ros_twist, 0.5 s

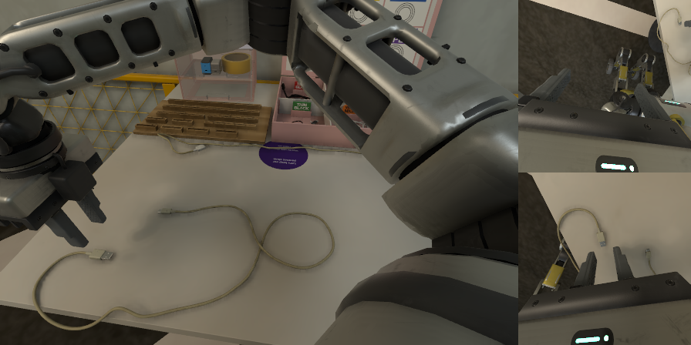R 419 0 74, 0 0 -100, 66 -75 0, 30. L 234 330 411, 0 0 -100, 0 -100 0, 110. Base. Head -40 42. Camera 104 -53 363, 57 -48 -67, -64 -77 0

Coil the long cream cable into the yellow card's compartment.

right_twist: {linear: {x: 0.000, y: 0.004, z: -0.045}, angular: {x: 0.00, y: -0.01, z: 0.02}}
right_gripper: {position: 0.030}
left_twist: {linear: {x: 0.000, y: 0.000, z: 0.000}, angular: {x: 0.00, y: 0.00, z: 0.00}}
left_gripper: {position: 0.110}
cmd_vel: {linear: {x: 0.000, y: 0.000}, angular: {z: 0.000}}
head: {pan: 0.00, tilt: 0.00}
